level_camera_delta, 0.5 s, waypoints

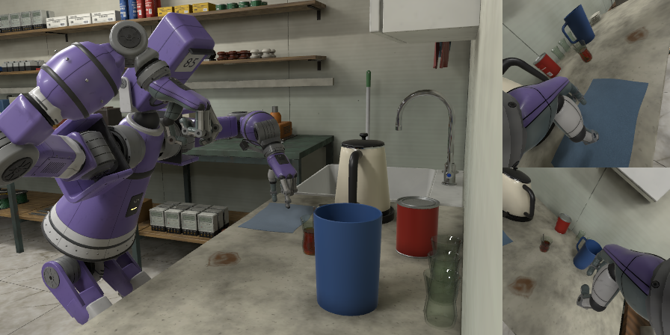R -116 131 867, 0 100 1, 98 0 -17, 11, tips 17 28 106, 17 66 108, 6 43 74, -10 40 66. L 75 365 1307, 0 100 0, -44 0 90, 41, tips 15 -9 124, 15 -85 125, 6 -44 74, -10 -40 66. Camera 415, -1 20 98, 100 4 0

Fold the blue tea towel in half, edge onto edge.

R500500500500500500501t500500500i501500500m500500499r500500500 L500509500500500500501t500500500i501500500m500500501r500500500
